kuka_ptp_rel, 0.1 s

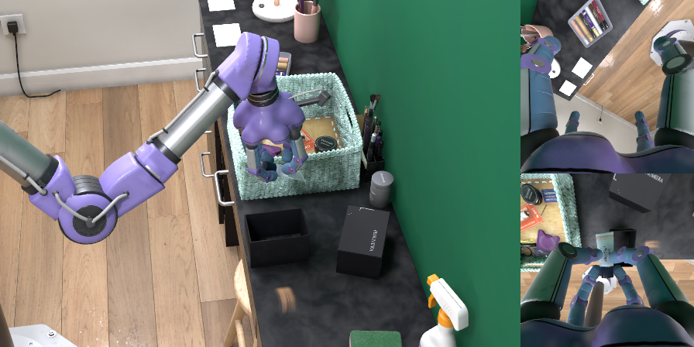R joints 27 22 96 81 -149 -140, 625 -403 204, 17 -4 -98, -91 -39 -14, 32, tips 0 -25 176, 18 0 175, 2 26 177, -27 -3 177. L joints 73 -6 39 56 -145 127, 785 180 338, 0 0 -100, -45 -89 0, 195, tips 0 110 179, 110 0 179, 0 -110 179, -110 0 179. Camera -45 -1481 1367, 37 63 -68, 86 -50 0

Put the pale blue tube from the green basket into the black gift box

R: PTP_REL {A1 -0.23, A2 0.84, A3 -2.07, A4 1.23, A5 -0.23, A6 -0.89}
R: GRIP(28.5)
L: PTP_REL {A1 -0.06, A2 0.01, A3 0.12, A4 0.10, A5 -0.12, A6 0.08}
